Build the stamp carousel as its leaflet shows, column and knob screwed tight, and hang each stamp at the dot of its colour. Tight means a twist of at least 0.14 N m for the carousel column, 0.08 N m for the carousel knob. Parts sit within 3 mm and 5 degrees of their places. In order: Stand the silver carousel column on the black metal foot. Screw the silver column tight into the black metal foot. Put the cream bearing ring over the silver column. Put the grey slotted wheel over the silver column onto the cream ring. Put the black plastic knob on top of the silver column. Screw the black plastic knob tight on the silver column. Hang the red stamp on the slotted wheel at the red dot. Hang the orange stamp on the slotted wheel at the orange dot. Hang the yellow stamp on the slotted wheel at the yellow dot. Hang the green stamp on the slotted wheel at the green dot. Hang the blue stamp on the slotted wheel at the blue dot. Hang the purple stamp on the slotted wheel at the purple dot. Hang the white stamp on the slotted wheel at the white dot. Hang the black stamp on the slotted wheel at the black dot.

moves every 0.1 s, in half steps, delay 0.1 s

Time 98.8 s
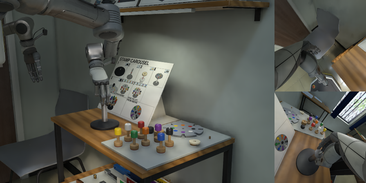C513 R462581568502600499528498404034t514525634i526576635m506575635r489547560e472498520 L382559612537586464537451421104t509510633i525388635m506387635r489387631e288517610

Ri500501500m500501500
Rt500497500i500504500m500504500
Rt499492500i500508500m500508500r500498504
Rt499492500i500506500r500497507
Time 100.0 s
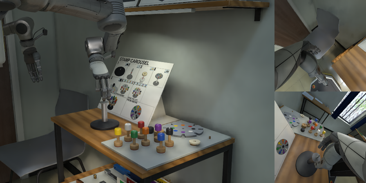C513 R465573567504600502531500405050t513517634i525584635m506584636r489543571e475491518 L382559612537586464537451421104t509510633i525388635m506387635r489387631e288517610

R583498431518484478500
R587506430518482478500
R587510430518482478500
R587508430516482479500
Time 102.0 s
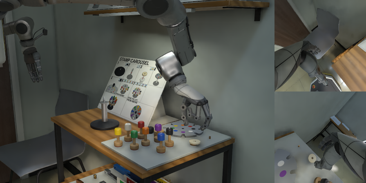C513 R550587507501600499578499438050t513517634i525584635m506584636r489543571e509480462 L382559612537586464537451421104t509510633i525388635m506387635r489387631e287517609

hold
R498498498500500500500
hold
hold
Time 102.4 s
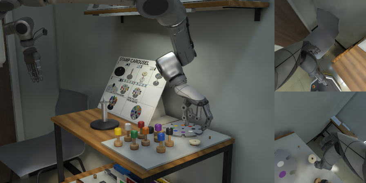C513 R550587507502600500579499438050t513517634i525584635m506584636r489543571e509480462 L382559612537586464537451421104t509510633i525388635m506387635r489387631e287517609

R498524498t499497500i500503500m500503499
R496548498i500504500
R496558498m500503500
R500552498
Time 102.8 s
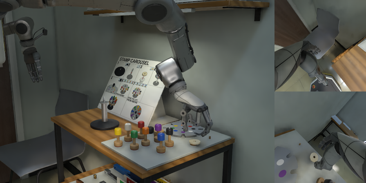C513 R550594507501600500579499438055t513515634i525587635m506587635r489543571e508484463 L382559612537586464537451421104t509510633i525388635m506387635r489387631e287517609

R498542496
R498530496
R498516498
hold
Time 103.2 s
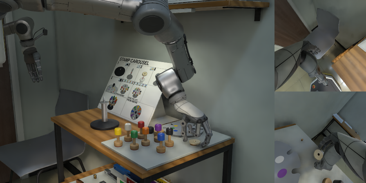C513 R550603507501600500579499438057t513515634i525587635m506588635r489543571e507492466 L382559612537586464537451421104t509510633i525388635m506387635r489387631e287517609

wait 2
Rt501504501i500497500m500496500
Rt501507501i500493500m500493500
Rt502510500i500490500m500490500
Rt502511500i500489500m500489500
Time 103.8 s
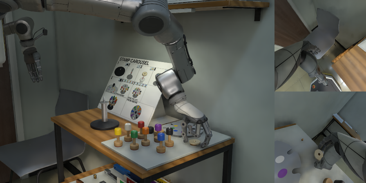C513 R550603507502600500579499438051t513518634i525585635m506584635r489543571e507492466 L382559612537586464537451421104t509510633i525388635m506387635r489387631e287517609

Rt500501500i500499500m500499500
Rt500504499i500498500m500498499r500500499
Rt500508498i500497499m500497498r500500497
Rt501513497i500493499m500493498
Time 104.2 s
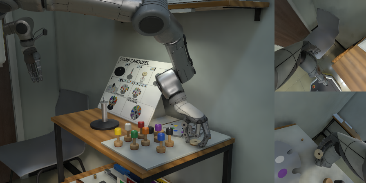C513 R550603507502600500579499438037t514525634i525578635m506577635r489543571e507492466 L382559612537586464537451421104t509510633i525388635m506387635r489387631e287517609

Rt500510498r500500497
Rt500509498i499494499r500500497
R498482498t500509499r500500497
R498454498t500509499i499494499r500500497
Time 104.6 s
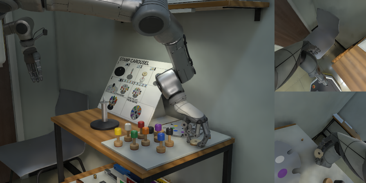C513 R550603507502600500579499438031t515528633i526576635m506574634r489543567e507492466 L382559612537586464537451421104t509510633i525388635m506387635r489387631e287517609

R494426501t500510498r500501497
R483412508t500510498r500501497
R462420525500498500500t500510498r500501497
R436444540t500510498r500501498
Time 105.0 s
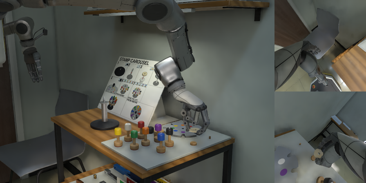C513 R548589508502600500579499438031t515528634i526576635m506574634r489544563e508481463 L382559612537586464537451421104t509510633i525388635m506387635r489387631e287517609

R419466553500498502500t500510498
R414478560500496502500t500510498r500502499
R412482560t500510498
R410480560498498500500t500510498e480494564
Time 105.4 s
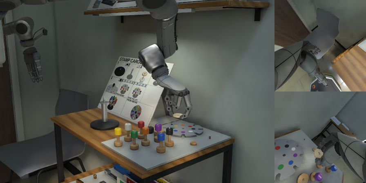C513 R533580519502600501580499440031t515528634i526576635m506574634r489546561e507475469 L382559612537586464537451421104t509510633i525388635m506387635r489387631e287517610

R410480558498498500500t500510498e478494568
R412480558500496502500t500510498
R412480558t500510498
R414480558500496502500t500510498
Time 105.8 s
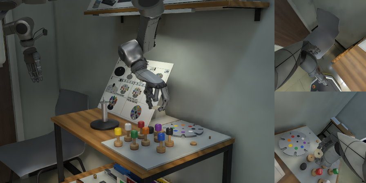C513 R514576532502600500581498442031t515528634i526576635m506574634r489547560e503473482 L382559612537586464537451421104t509510633i525388635m506387635r489387631e287517610

R414482558t500510498
R412480558500498500500t500510498m500497500
R412480556500498500500t500510498
R412480556502496500500t500510497
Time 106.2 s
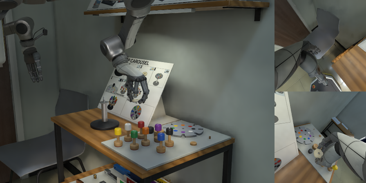C513 R493571547502600500583498444031t515528634i526576635m506574635r489547560e494473499 L382559612537586464537451421104t509510633i525388635m506387635r489387631e287517610

R412484556t500509498m500496499
R414488558500496500500t500509498
R423498553t500509498
R432506544500498502500t500509498
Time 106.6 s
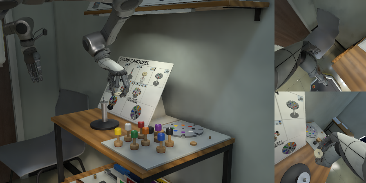C513 R477569559502600500584498446031t515528634i526576635m506574635r489547560e487474509 L382559612537586464537451421104t509510633i525388635m506387635r489387631e287517610

R445512533t500510498
R460512524502498500500t500510498
R475508514t500509498
R488504505t500509498
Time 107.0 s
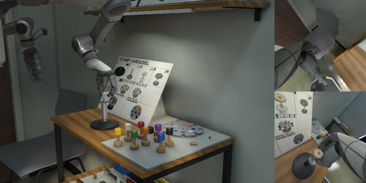C513 R465571567502600500584498446031t515528634i526576635m506574635r489547560e478478518 L382559612537586464537451421104t509510633i525388635m506387635r489387631e288517610

R496500500t500509498
Rt500510498
Rt500510498
Rt500509498
Rt500509498
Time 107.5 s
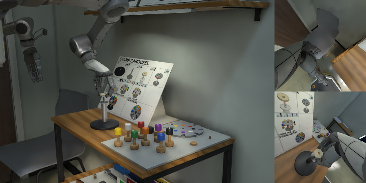C513 R463572568502600500585499447031t515528634i526576635m506574635r489547560e477479519 L382559612537586464537451421104t509510633i525388635m506387635r489387631e288517610

Rt500509498
Rt500510498
Rt500510498
Rt500509498
Rt500509498
Rt500509498
Rt500510498
R498498496t500510498
R494498495t500510498
R492498497t500509498
R492500497t500509498
R496504498t500510498
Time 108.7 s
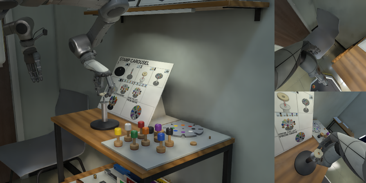C513 R462572568502600500585499447031t515528634i526576635m506574635r489547560e476479519 L382559612537586464537451421104t509510633i525388635m506387635r489387631e288517610

R498506498t500510498
R500504496t500510498
R500504496t500509498
R500504498t500509498
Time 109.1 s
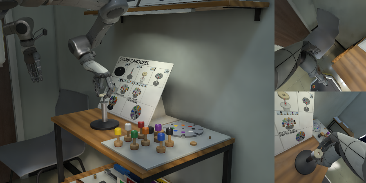C513 R462573568502600500585499447031t515528634i526576635m506574635r489547560e476480519 L382559612537586464537451421104t509510633i525388635m506387635r489387631e288517610

R498504498t500510498
R498504496t500510498
R500504496t500510498
R500504498t500510498
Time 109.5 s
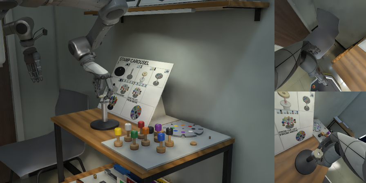C513 R462574568502600500585499447031t515528634i526576635m506574635r489547560e476481520 L382559612537586464537451421104t509510633i525388635m506387635r489387631e288517610

R500506498t500510498
Rt500510498
R498502496t500510498
R498502496t500510497
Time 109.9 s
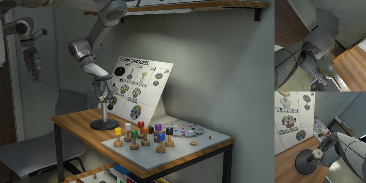C513 R462576568502600500585499447031t515528634i526576635m506574635r489547560e475482520 L382559612537586464537451421104t509510633i525388635m506387635r489387631e288517610

Rt500510497
R500500498t500510497
R500502498t500509498
Rt500509498
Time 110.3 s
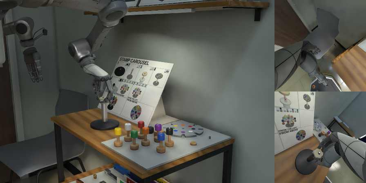C513 R462576568502600500585499447031t515529634i526576635m506574635r489547560e475482520 L382559612537586464537451421104t509510633i525388635m506387635r489387631e288517610

R498500496t500509498
R498502496t500509498
R500506496t500509498
R498496498t500509498m501496499
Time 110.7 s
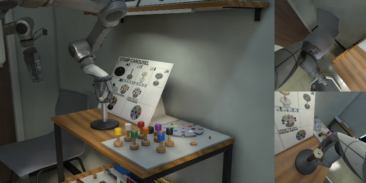C513 R462577568502600500585499447031t515529634i526576635m506574635r489547560e475483520 L382559612537586464537451421104t509510633i525388635m506387635r489387631e288517610

R498492498t500509498
Rt500509498
Rt500509498
Rt500509498
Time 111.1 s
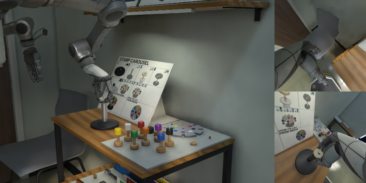C513 R462577568502600500585499447031t515529634i526576636m507574635r489547560e475482520 L382559612537586464537451421104t509510633i525388635m506387635r489387631e288517610

Rt500509498
Rt500509498
R500500498t500509498
R498500498t500509498
Rt500509498
R496500496t500509498
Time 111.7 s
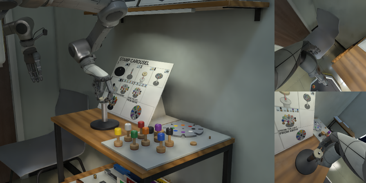C513 R462577568502600500585499447031t515529634i526576636m507574635r489547560e475483520 L382559612537586464537451421104t509510633i525388635m506387635r489387631e288517610

Rt500509498
R498500496t500509498
R500500496t500509498
Rt500509498
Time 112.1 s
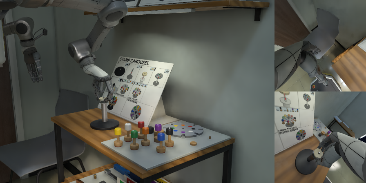C513 R462577568502600500585499447031t515529634i526576635m507574635r489547560e475483520 L382559612537586464537451421104t509510633i525388635m506387635r489387631e288517610

R502500496t500509498
R502498498t500509498
R500498500t500509498
hold
R498500498
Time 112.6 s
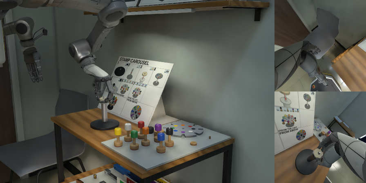C513 R462577568502600500585499447031t515529634i526576636m507574635r489547560e475483520 L382559612537586464537451421104t509510633i525388635m506387635r489387631e288517610

hold
R498500496
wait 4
R498500498
R500502496
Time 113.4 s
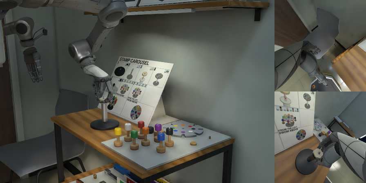C513 R462577568502600500585499447031t515529634i526576636m507574635r489547560e475483520 L382559612537586464537451421104t509510633i525388635m506387635r489387631e288517610

hold
R498500498
R498500498
hold
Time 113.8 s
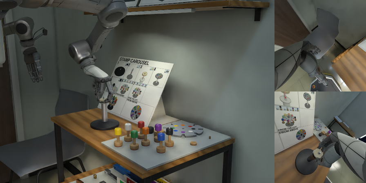C513 R462578568502600500585499447031t515529634i526576636m507574635r489547560e475483520 L382559612537586464537451421104t509510633i525388635m506387635r489387631e288517610

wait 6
R500500498
R500504498m499495498
R498506496
R498506496
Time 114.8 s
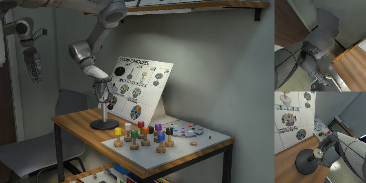C513 R462578568502600500585499447031t515529634i526576636m507574635r489547560e475484520 L382559612537586464537451421104t509510633i525388635m506387635r489387631e288517610

hold
hold
R498508498t501507499i499495499m500497500
R498510498t500502500i500498500m500499500
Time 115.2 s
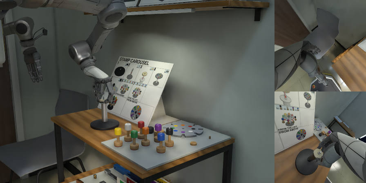C513 R462578568502600500585498447030t515528634i526576635m507574634r489547560e475484520 L382559612537586464537451421104t509510633i525388635m506387635r489387631e288517610

Rt500500499i500501500m500500501
Rt500500499m500501501
Ri500502500m500502501
R498504498t500499500
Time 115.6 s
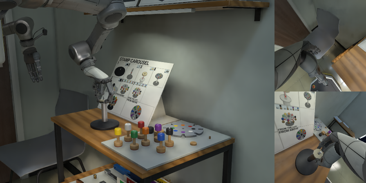C513 R462579568503600500585498447033t515526634i526577636m507574633r489547560e475484520 L382559612537586464537451421104t509510633i525388635m506387635r489387631e288517610

R498480498t500497501i500503500m500505502
R502452496502500500500t499492501i500506500m500510503r500499503
R525446488509498495500t498490501i500509500m500513502r500499506
R550460480517494488500t499491500m500509501r500499506
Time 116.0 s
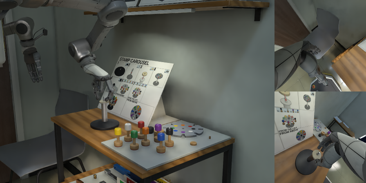C513 R462574568502600501585498447040t514523634i526580636m507579634r489546561e476481520 L382559612537586464537451421104t509510633i525388635m506387635r489387631e288517610

R566484476524492482500m500504500r500499506
R575500473526492480500r500498505
R583510471528492480500r500498504
R587512470528492482500
